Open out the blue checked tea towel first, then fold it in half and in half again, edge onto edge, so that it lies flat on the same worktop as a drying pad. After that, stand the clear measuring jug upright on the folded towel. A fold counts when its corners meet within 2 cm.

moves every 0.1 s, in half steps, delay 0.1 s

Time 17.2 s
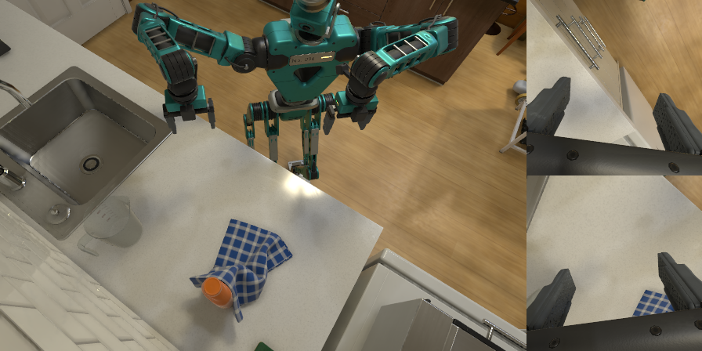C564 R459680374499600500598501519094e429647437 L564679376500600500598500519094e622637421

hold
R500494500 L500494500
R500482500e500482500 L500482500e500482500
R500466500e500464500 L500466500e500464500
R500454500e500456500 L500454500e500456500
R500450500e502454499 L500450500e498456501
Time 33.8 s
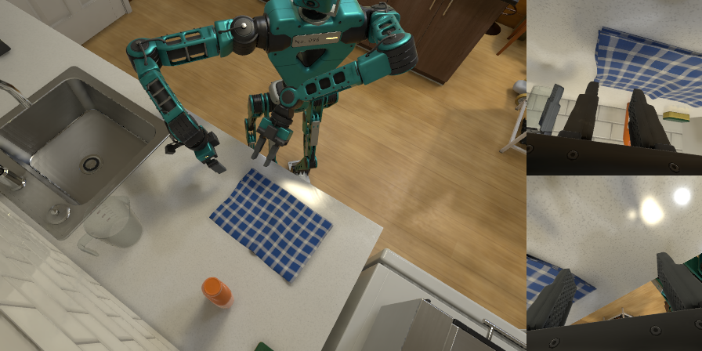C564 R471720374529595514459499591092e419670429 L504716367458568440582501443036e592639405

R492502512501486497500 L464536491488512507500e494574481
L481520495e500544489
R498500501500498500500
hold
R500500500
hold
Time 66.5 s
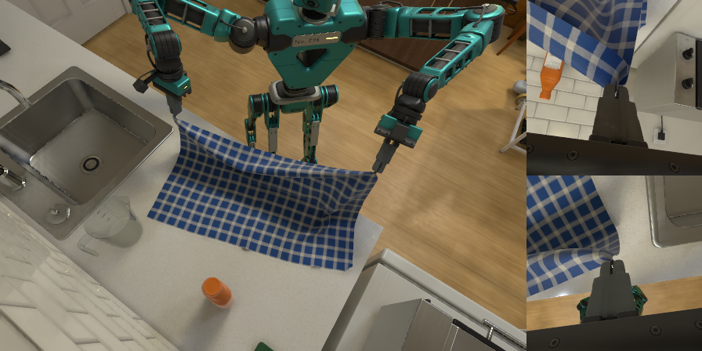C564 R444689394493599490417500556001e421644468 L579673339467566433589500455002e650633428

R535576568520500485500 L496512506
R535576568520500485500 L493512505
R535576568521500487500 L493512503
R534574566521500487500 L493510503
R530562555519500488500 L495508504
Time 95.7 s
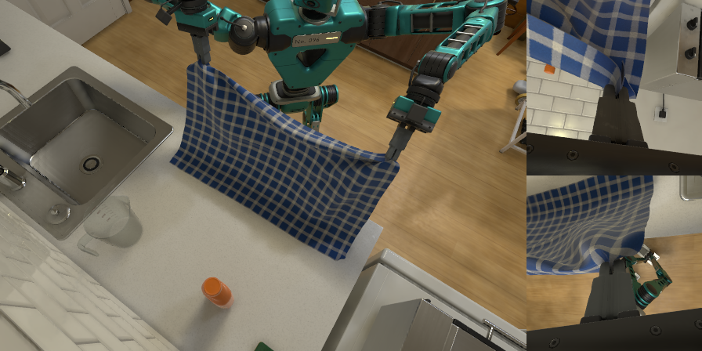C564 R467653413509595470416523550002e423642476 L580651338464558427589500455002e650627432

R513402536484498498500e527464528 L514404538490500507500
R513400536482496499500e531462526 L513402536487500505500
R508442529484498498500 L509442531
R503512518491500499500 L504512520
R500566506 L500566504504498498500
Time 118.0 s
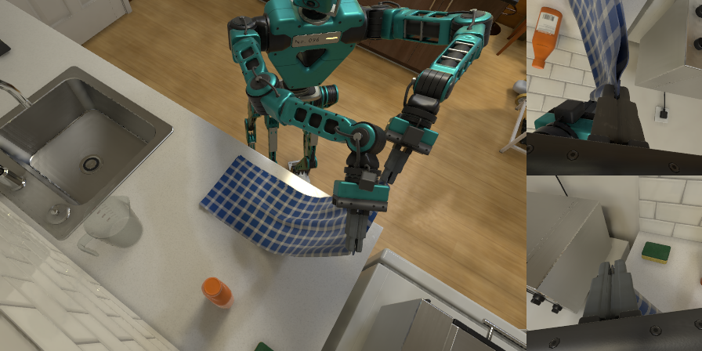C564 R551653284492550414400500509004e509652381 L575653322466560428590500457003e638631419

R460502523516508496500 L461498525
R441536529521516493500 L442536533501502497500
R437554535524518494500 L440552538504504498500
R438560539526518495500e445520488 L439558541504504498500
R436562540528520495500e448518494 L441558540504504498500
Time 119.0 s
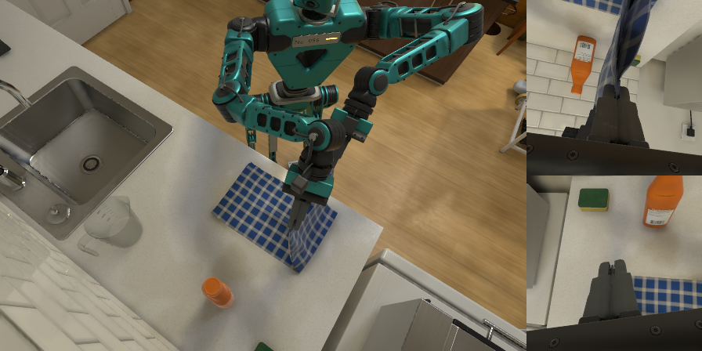C564 R523669301479579443407501536004e488656378 L547669340463562431588500452003e630626418

R493508505
hold
R500500500502500499500
L500500500
hold
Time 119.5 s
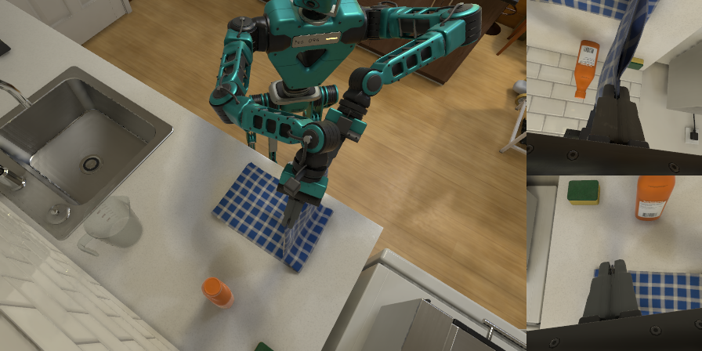C564 R521671302478581446407500537004e486658378 L545670341462563432588500452003e628626417

hold
hold
hold
R502498499
hold
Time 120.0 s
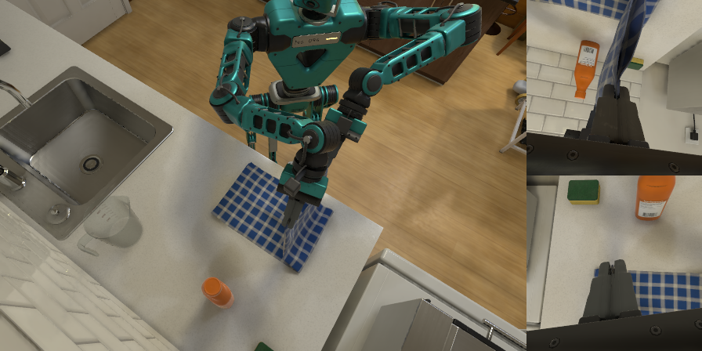C564 R522671302478581446407500537004e486658378 L545670341462563432588500452003e628626417

hold
hold
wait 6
R484516509504502498500 L486516508498502501500e490494498
R468536518506504498500 L472534516
R454552524509506496500 L456548525498502501500
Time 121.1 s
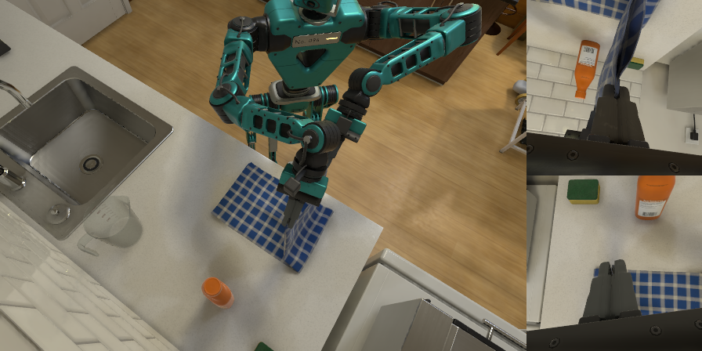C564 R521672303478582447407500538004e484658378 L544672342462562432587500451003e627626417

R449562528511506495500 L451558527496504502500
R445564530511506495500 L450562530496504502500
R445566530511508495500 L448564531497504503500
R445564530511508495500 L448562531497504503500
R450564530513506495500 L450562530
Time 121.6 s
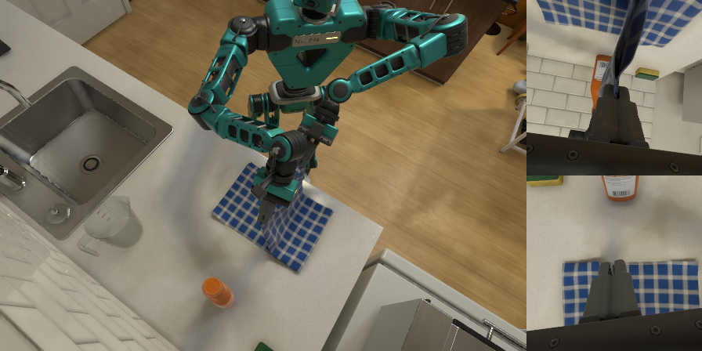C564 R507688311479587456410500543004e469670381 L531688349459560431586500448003e619631411

R451562527511504495500 L453560528498502501500
R454560526507504497500 L457558527498504501500
R458558524507504497500 L459558526
R458558524507504495500 L461558525
R458558524507502495500 L461558525498502501500
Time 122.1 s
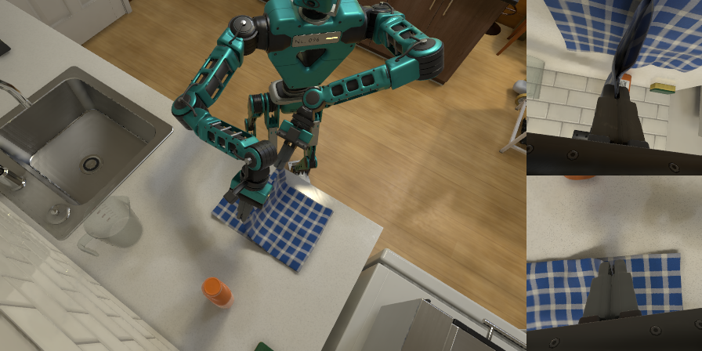C564 R493706318481592465412500547004e455679387 L518704357456558431584500446003e609642404

R459558526507502497500 L461558525
R461558525507504497500 L460558523500502500500
R460558523507504497500 L460556523500502500500
R465550519507502497500 L468548522
R474536515 L477536516500502500500
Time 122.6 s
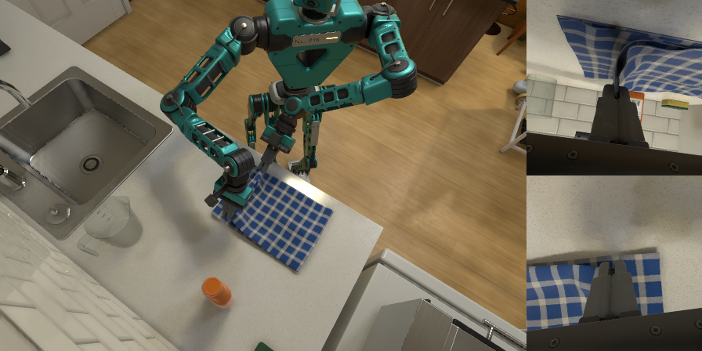C564 R482722325483594471413500550004e445685396 L507720363455557432583500445003e598656400

R489518509502500499500 L486520508
R497506503
hold
hold
hold
R499504498501502497500 L501504502
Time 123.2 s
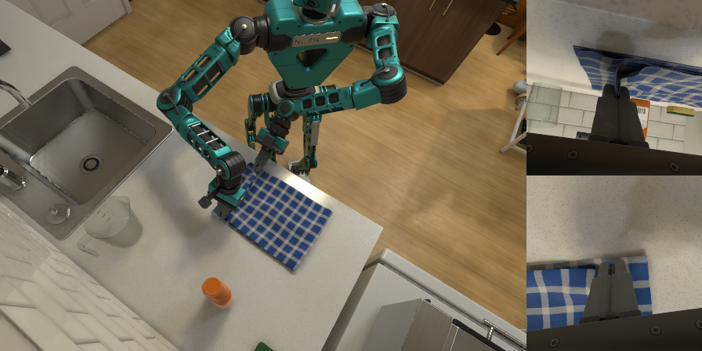C564 R478727327484595473413500550004e442686399 L503725366454557432583500444003e594660400

R499510498 L502510504500502500500
R499516498502504499500 L502516504501504497500
R498518496504504498500 L502516504501504497500
R498516496503504497500 L502514504502504499500
R499512498 L502512504
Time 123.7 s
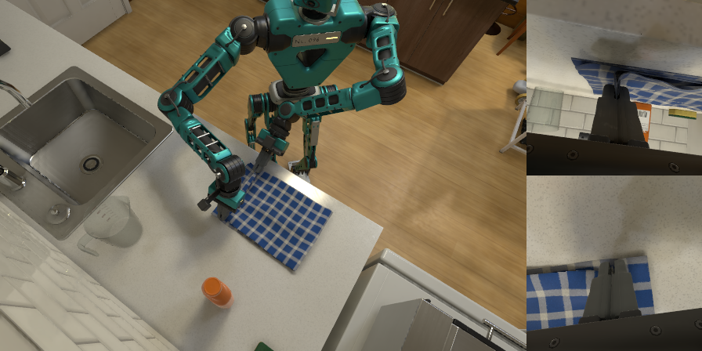C564 R478730327485596476415500552004e443687398 L504728366453558433582499442003e594661400

R499506498
R499502498 L501502502
hold
hold
R499502498500500500536 L500500500500502500537
hold
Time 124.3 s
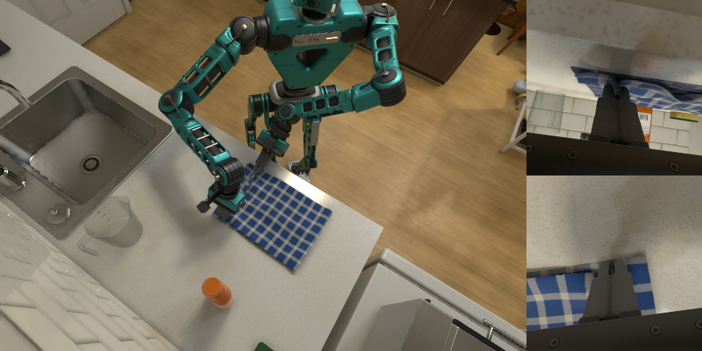C564 R478731326486596476415501553004e443688398 L504730367453558434581500442003e594662400

hold
hold
L500500500
hold
hold
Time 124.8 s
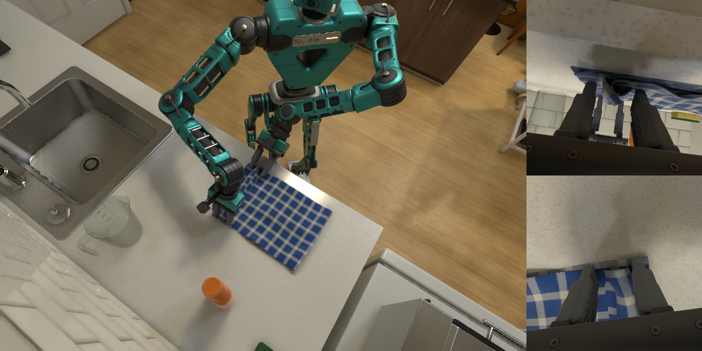C564 R478732326486596476415501553040e443688398 L504730367452558434581500441040e595662400

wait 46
R492500506 L493500505
R485500511 L485500511500504500500
R478500516503500501500 L477502516502506499500
R475500519 L473502518502506499500
R472502521 L471502519500508500500e486508502
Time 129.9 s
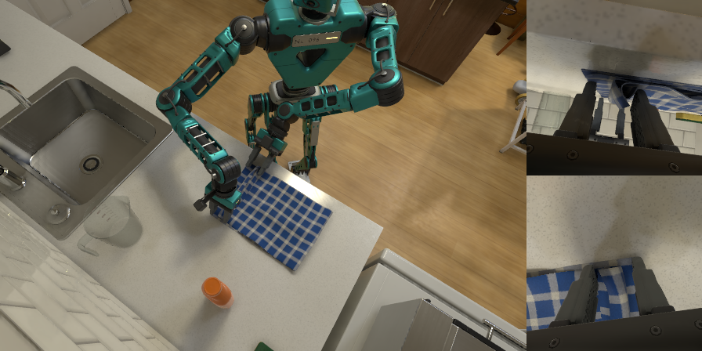C564 R475732328485596477415500553040e441687400 L501730369451559436579500439040e592662400

R472502521 L469500520500508500500e487520501
R471500519 L471500519500508500500e487522501
R473500518 L471500519500508500500e486514502
R472500521 L472500521500510500500e492516501
R471498519 L472498521500510500500e492520501
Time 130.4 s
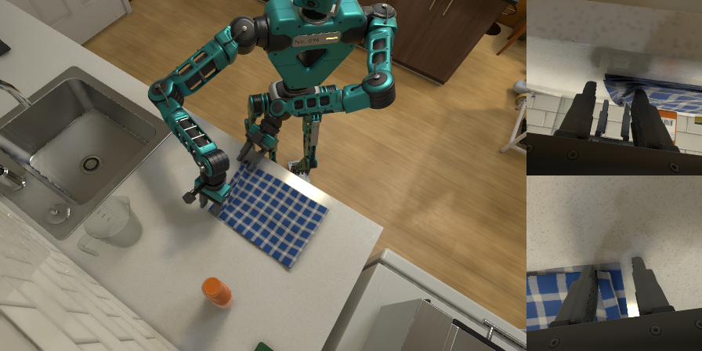C564 R467732334485596477415500553040e434685407 L493730374446559440575500433040e588666400

R476486515 L476486515500508500500e496506500
R481472510e492490508 L482470510500506500500e498488501
R486468508e490480508 L490466507500506500500e500478500
R492474506 L494474507
R494484500 L497484503500502500500
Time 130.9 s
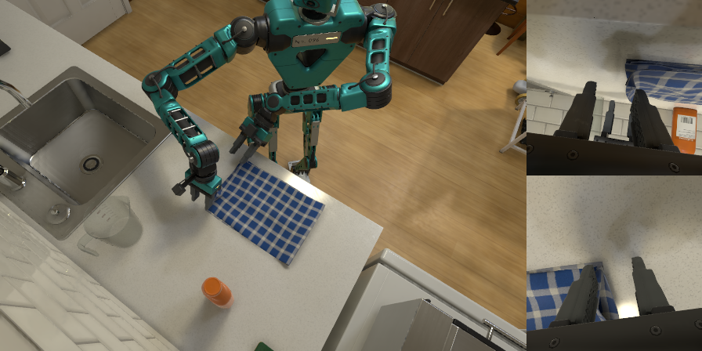C564 R461727338485596477415500553040e430682411 L487725378442559444569500428040e587666400

hold
R500498500
hold
R503500501 L498500496
R518504506 L500504480500496500500
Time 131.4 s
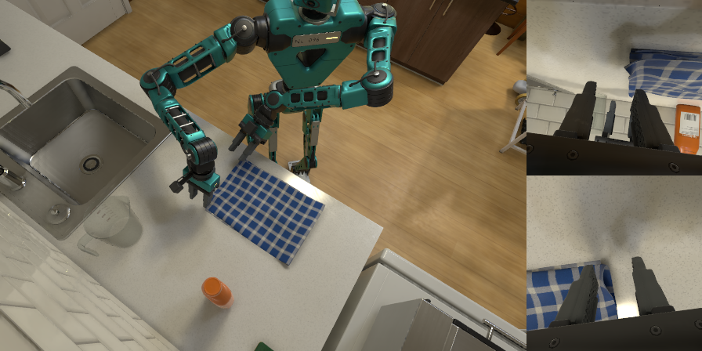C564 R461725338485596477415500553040e429681412 L487723378442559445569500427040e587664401

R535508511500502500500 L502508464500492500500
R550510516500504500500 L505510446499488503500
R559512521 L506510437499486503500
R556516520498502501500 L505514439500488500500
R544520516498502501500 L503520451500490500500
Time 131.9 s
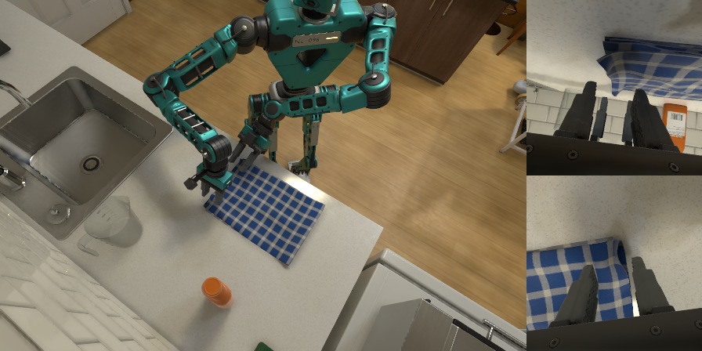C564 R469726341485596477416500555040e432683409 L487725369445559440574500433040e586667401

R525524509 L504524472
R509524501 L505524491
R500516496 L505516502
R494506492 L506504508
R485500480 L512500523
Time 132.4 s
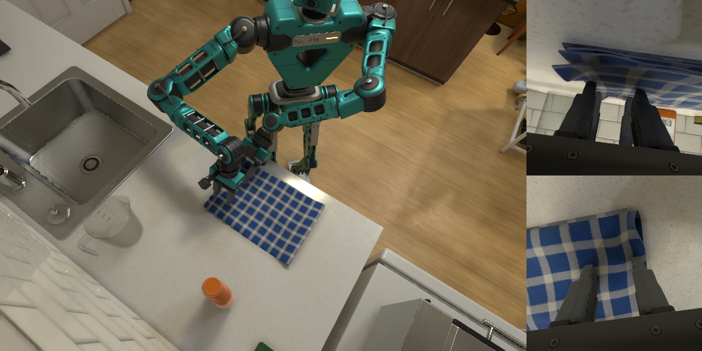C564 R477732343484596477417500555040e434686407 L488731360449559437578501437040e585671401

R478500468 L518500533
R476500464 L520502537
R476500464 L521500539
R476500464 L521500539
R476500464 L521500539
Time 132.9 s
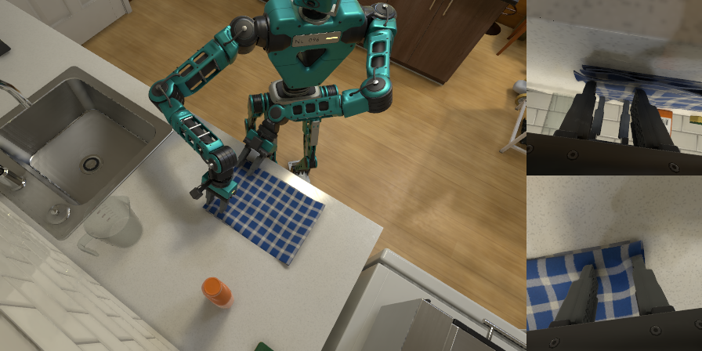C564 R472732335485596477417500555040e435686406 L493731369448558437578501437040e590670400

R476500464 L521502539
R477500466500502500500 L517502536
R483498475 L513500527
R487494486 L507496517
R484476494496500502500 L497480514
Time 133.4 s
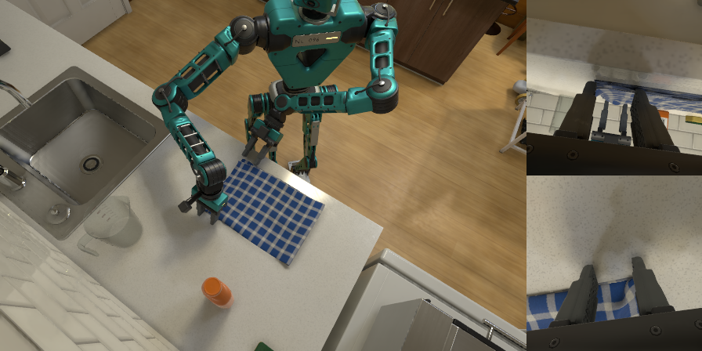C564 R466732326485596478417500556040e438686402 L498731379449558437578500437040e593670400

R480458500494500502500 L493464514
R481456501 L492462512
R486466502497500503500 L495470509
R492484501 L497484503
R496494502500500500500
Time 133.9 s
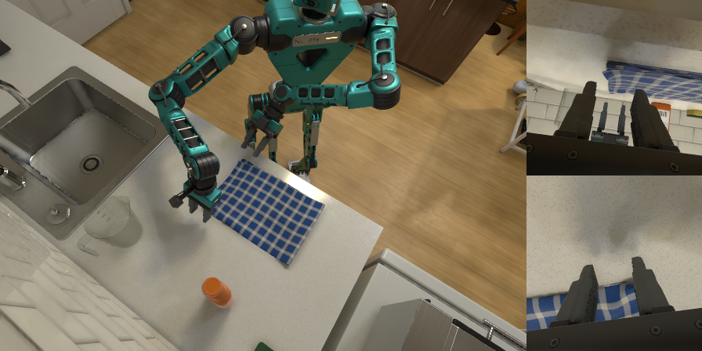C564 R461723326483595474417500556040e436683404 L497723382449559437578500437040e593665400

R500500500
L500500500
hold
R500500500
R489490500498500501488
R473470503
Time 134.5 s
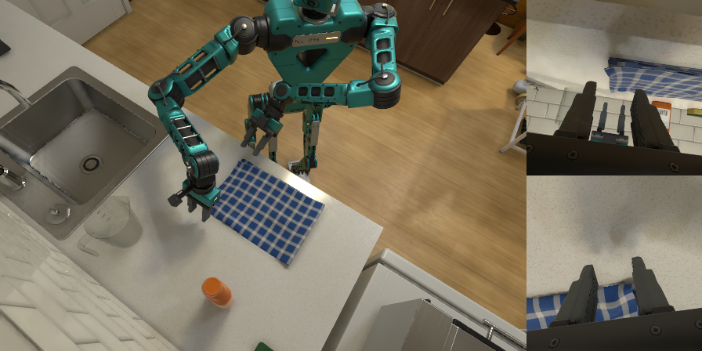C564 R461723326483595474417500556040e436683404 L497722382449559437578500437040e593665400

R457450505496500502500
R444436506495500504500
R436430507495500504500
R434426508495500504500
R430428508493500505500
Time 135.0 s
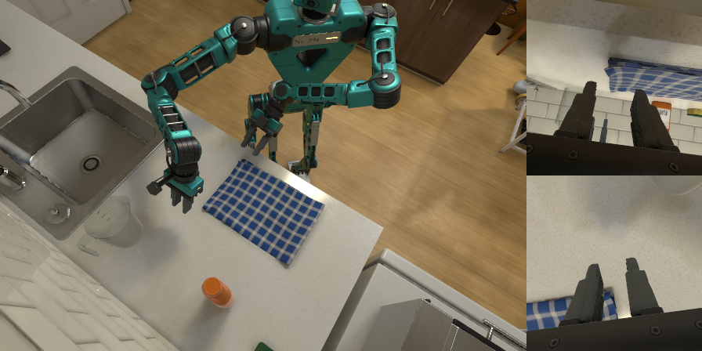C564 R449709327480594471417500556028e431677408 L497722382449558437578500437040e593665400

R424434506493500505500
R419448504494500502500
R416462501496500500500
R410476499495500498500
R410490497495500498500
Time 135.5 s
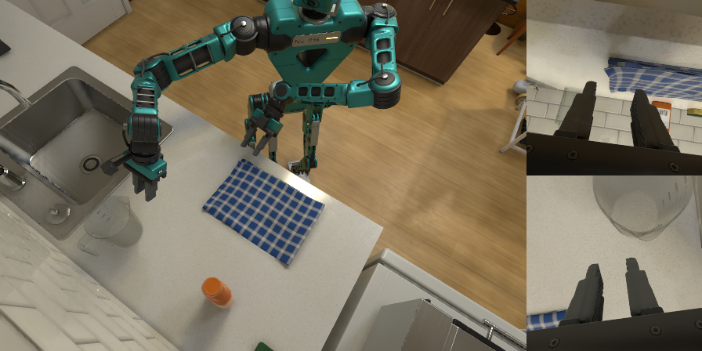C564 R429693329478592466417501556028e427672414 L497722382449558437578500437040e593665400

R409498495495500498500
R408502493495500498500
R418504496
R433502496497500499500
R456500494497500499500
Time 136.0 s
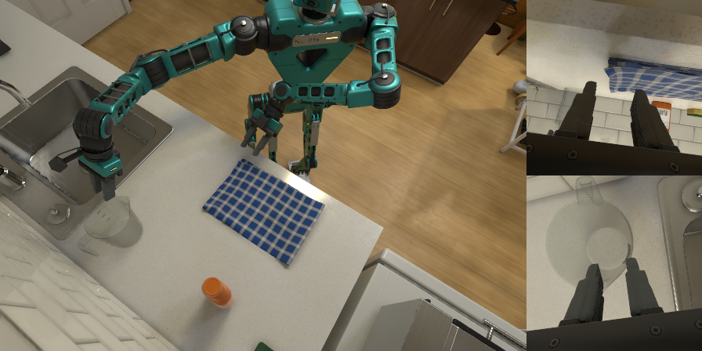C564 R402692328481591463417505555028e426670415 L497722382449559437578500437040e593665400

R481500497
hold
hold
R497512497
R494522496
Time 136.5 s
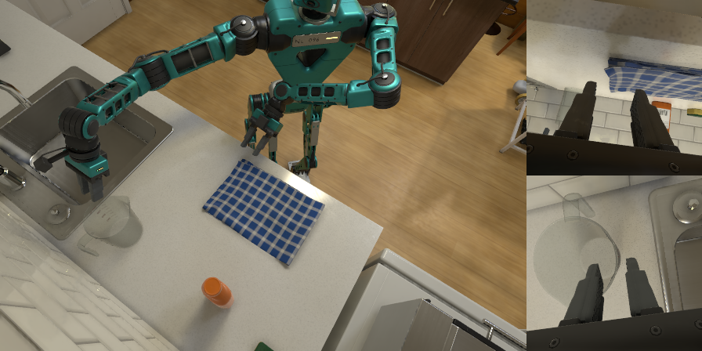C564 R396692327481590461417507555028e427670413 L497722382449559437578500437040e593665400

R495526493
R495524493
R496514495
R499504498
hold
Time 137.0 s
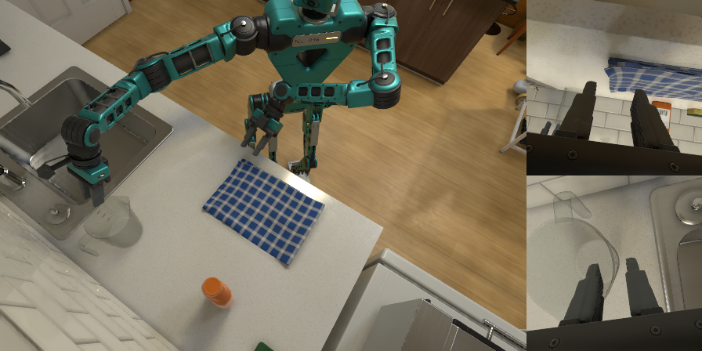C564 R395698326481590462417506555028e427671413 L497722382449559437578500437040e593665400

hold
hold
R497504499
R497508497
R498510496
R498512496501502502500
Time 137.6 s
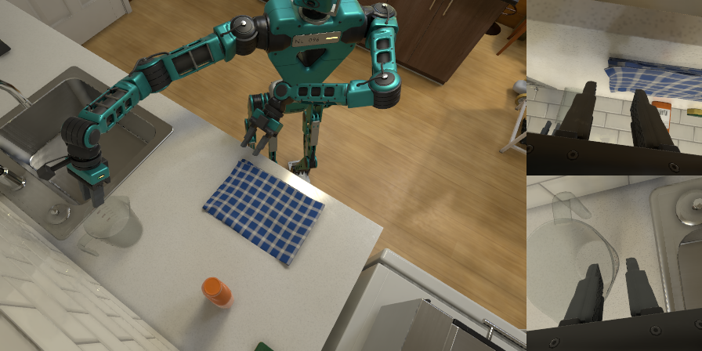C564 R394698325481590462417506555028e427671413 L497722382449559437578500437040e593665400

R498512496
R498510496500500500500
R496510495
R498510494
R498510496
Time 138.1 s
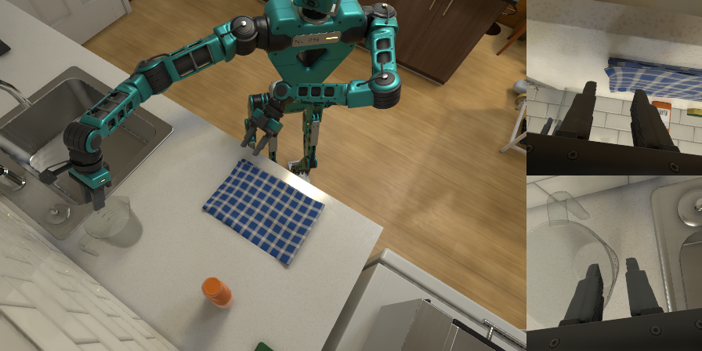C564 R394701324481590462417506556028e428672412 L497722382449559437578500437040e593665400

R498510496
R498510496
R498510494
R498510494
R498508496
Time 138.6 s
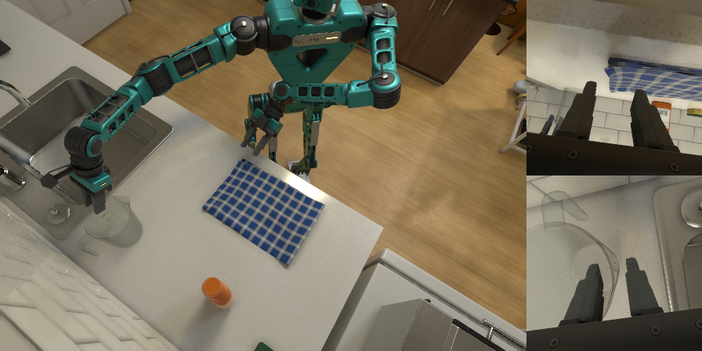C564 R393704323481590462417506556028e429673411 L497722382449559437578500437040e593665400

R497508497
R497510497
R498510494
R498510494
R498508496
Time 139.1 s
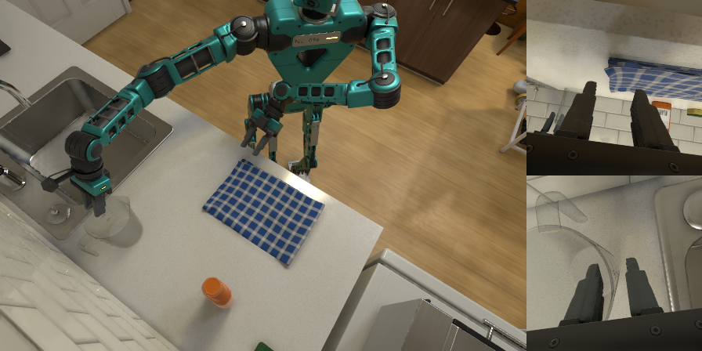C564 R393707322481590462417506556028e429674410 L497722382449559437578500437040e593665400

hold
R500502500
hold
hold
R500500500500500500496
hold
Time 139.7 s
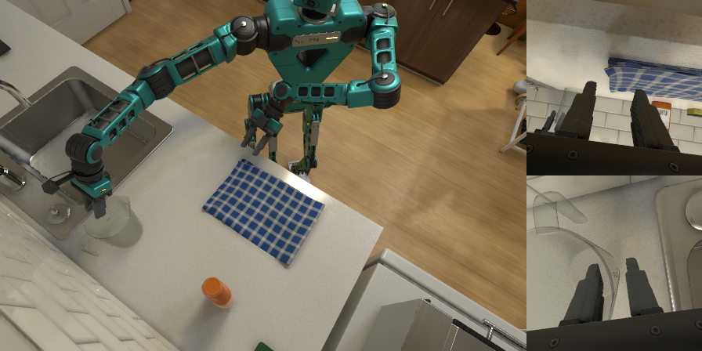C564 R392708321481590462417506556028e430674409 L497722382449559437578500437040e593665400

hold
R500500500500500500496
hold
R500500500500500500496
hold
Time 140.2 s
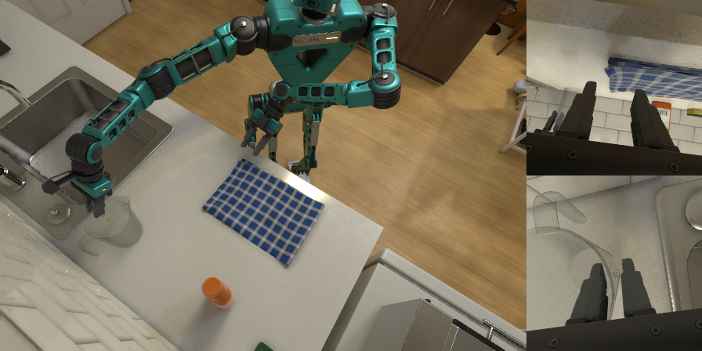C564 R392708321481590462417506556017e430674409 L497722382449559437578500437040e593665400

R500500500500500500496
hold
R500500500500500500497
hold
R500500500500500500497
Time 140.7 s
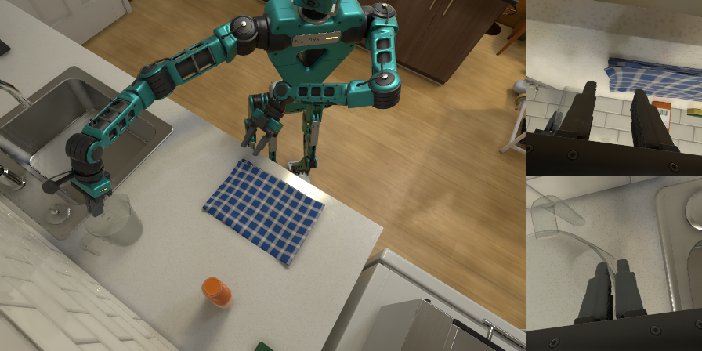C564 R392708321481590462417506556010e430674409 L497722382449559437578500437040e593665400

hold
hold
hold
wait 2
R503500507501508502500
R508500514501518502500e485496517
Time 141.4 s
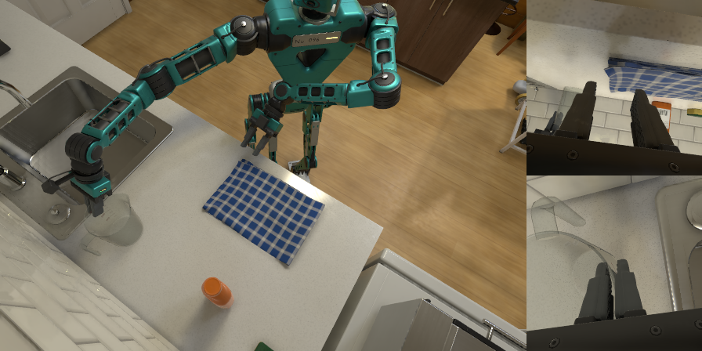C564 R393708321481590461418507557010e430674409 L497722382449559437578500437040e593665400

R513500521503526501500
R516500523503532501500
R519500525501534502500
R520502522501534502500
R522502521502534499500
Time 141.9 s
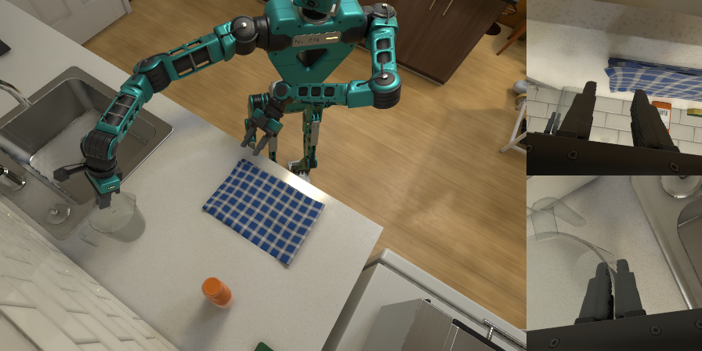C564 R397707327470590468437506577009e426674415 L497722382449559437578500437040e593665400

R525502518502534499500 L500500500
R527502517503534501500
R528502514503532501500
R528502514500532500500
R529502512500534500500
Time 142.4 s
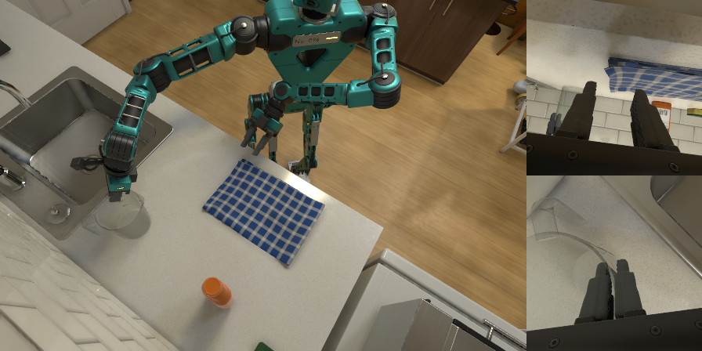C564 R404707332462590480465506594009e426674415 L497722382449558437578500437040e593665400

R528502510502534499500
R529502507502534499500
R531502506503534501500
R532502504503534501500
R531502502502534499500
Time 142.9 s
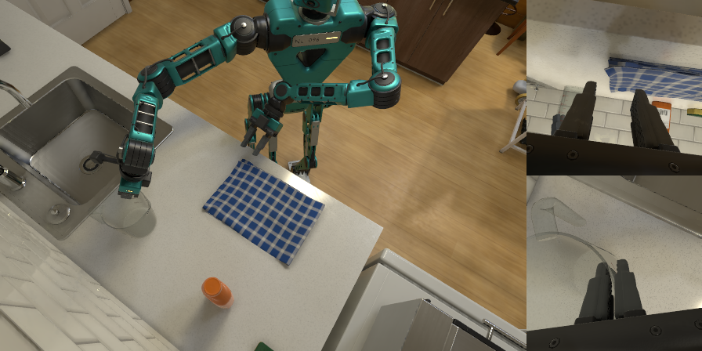C564 R412707335457590493498507600009e429676410 L497722382449558437578500437040e592665400

R530502500502532499500
R532502498502532499500
R531504496502532499500
R524504496502528499500
R518506497502520499500
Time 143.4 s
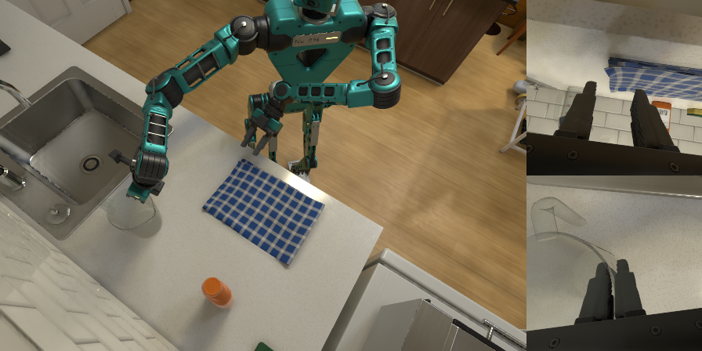C564 R420707335457590507529507595009e436677402 L497722382449558437578500437040e592665400

R510506498502510499500
hold
hold
R499502498500500500500
hold
hold
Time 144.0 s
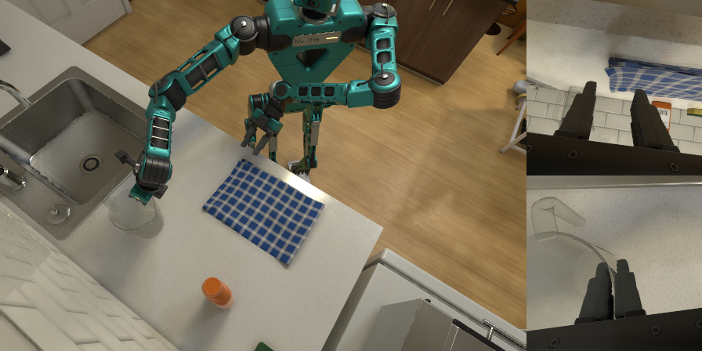C564 R423708334457590509537508593009e438678400 L497722382449558437578500437040e592665400

hold
R500500500502500499518
hold
hold
hold
hold
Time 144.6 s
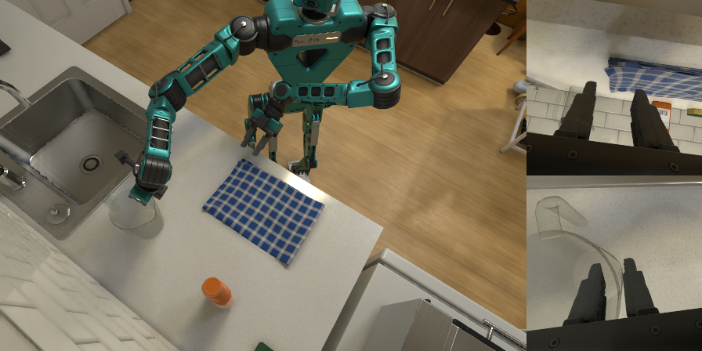C564 R422708334458590510537507593023e439678400 L497722382449559437578500437040e593665400

hold
hold
R504488500e499490498
R510474498502498499500e500474496
R517458495e502452490
R521448493e503442492
